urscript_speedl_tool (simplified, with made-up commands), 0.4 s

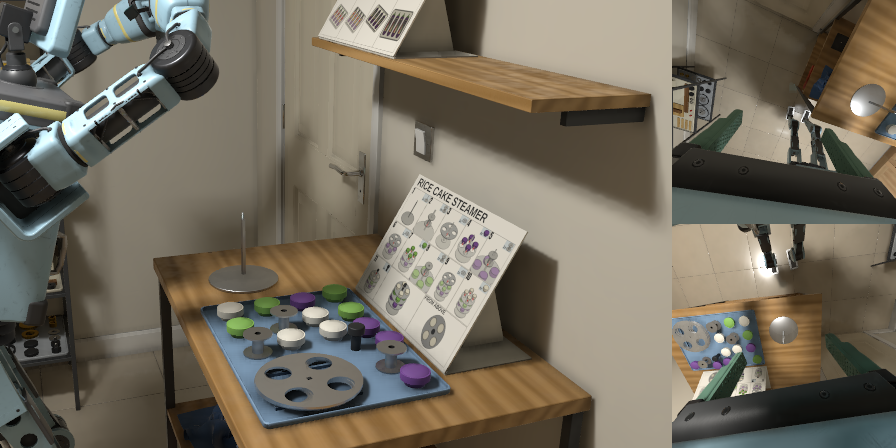R -334 247 1696, 0 100 0, -48 0 88, 110. L -409 321 2088, 0 100 0, 48 0 -88, 110. Base. Camera 725, 1 32 95, 100 -2 0

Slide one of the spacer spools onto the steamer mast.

right: speedl(in_tool([-0.009, -0.031, 0.015, 0.00, 0.05, 0.22]), a=5)
right: rq_move(90)
left: speedl(in_tool([0.000, 0.000, 0.000, 0.00, 0.00, 0.00]), a=5)
left: rq_move(0)
set_base([0.000, 0.000, 0.000])
